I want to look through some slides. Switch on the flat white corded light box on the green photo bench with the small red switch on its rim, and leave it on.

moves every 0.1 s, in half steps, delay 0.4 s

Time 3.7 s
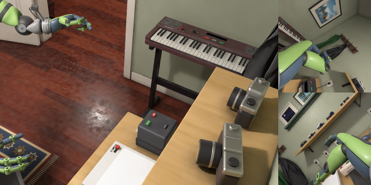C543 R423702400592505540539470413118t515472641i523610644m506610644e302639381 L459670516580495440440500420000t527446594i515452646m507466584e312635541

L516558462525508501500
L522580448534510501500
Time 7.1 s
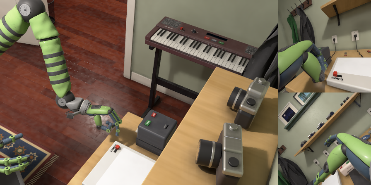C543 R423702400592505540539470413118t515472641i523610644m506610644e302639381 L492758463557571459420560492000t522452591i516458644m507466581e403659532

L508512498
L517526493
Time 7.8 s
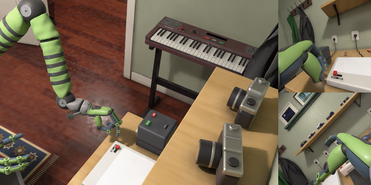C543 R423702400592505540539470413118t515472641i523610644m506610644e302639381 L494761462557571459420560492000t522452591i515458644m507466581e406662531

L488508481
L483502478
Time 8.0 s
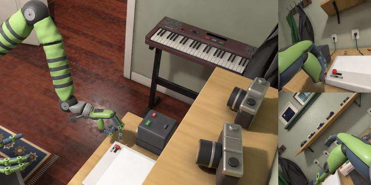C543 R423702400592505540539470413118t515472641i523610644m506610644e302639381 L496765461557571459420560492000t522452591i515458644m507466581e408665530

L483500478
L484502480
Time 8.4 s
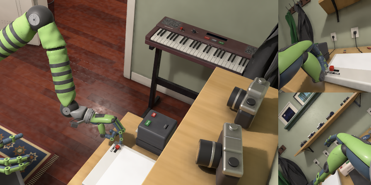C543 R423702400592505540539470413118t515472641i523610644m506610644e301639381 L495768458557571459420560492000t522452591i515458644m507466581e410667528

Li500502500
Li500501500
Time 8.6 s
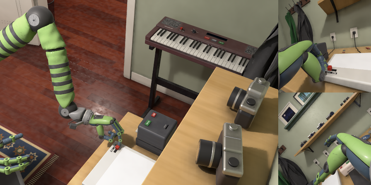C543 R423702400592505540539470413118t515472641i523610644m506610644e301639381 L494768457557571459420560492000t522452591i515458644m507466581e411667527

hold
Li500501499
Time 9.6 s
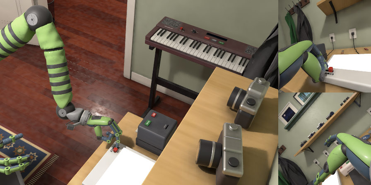C543 R423702400592505540539470413118t515472641i523610644m506610644e301639381 L492764456558571459420560492000t522452591i515459643m507466581e408664528

L442438538
L462462521
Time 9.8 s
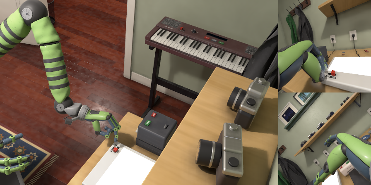C543 R423702400592505540539470413118t515472641i523610644m506610644e301639381 L489756459558571459420560492000t522452591i515459643m507466581e401658530

hold
Li500499500
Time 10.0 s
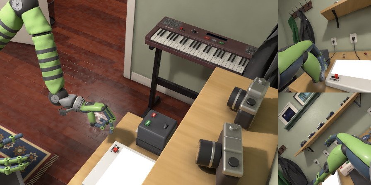C543 R423702400592505540539470413118t515472641i523610644m506610644e302639381 L483748463558571459421560492000t522452591i515459643m507466581e393651534

hold
hold
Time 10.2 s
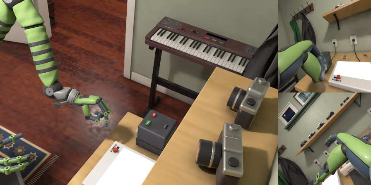C543 R423702400592505540539470413118t515472641i523610644m506610644e302639381 L479744465558571459421560492000t522452591i515459643m507466581e387647535

hold
hold
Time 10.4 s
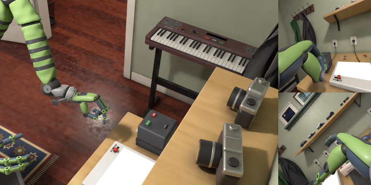C543 R423702400592505540539470413118t515472641i523610644m506610644e302639381 L479744465557571459420560492000t522452591i515459643m507466581e386647536

hold
hold
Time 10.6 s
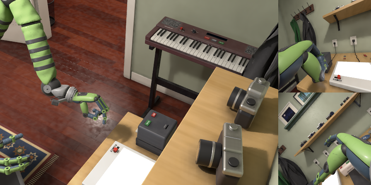C543 R423702400592505540539470413118t515472641i523610644m506610644e302639381 L479744465557571459420560492000t522452591i515459643m507466581e386647536

hold
hold
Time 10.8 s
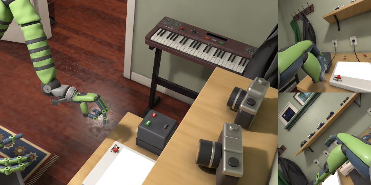C543 R423702400592505540539470413118t515472641i523610644m506610644e302639381 L479744465557571459420560492000t522452591i515459643m507466581e386647536

hold
hold
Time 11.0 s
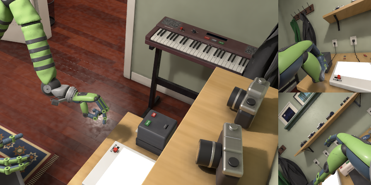C543 R423702400592505540539470413118t515472641i523610644m506610644e302639381 L479744465557571459420560492000t522452591i515459643m507466581e386647536

done
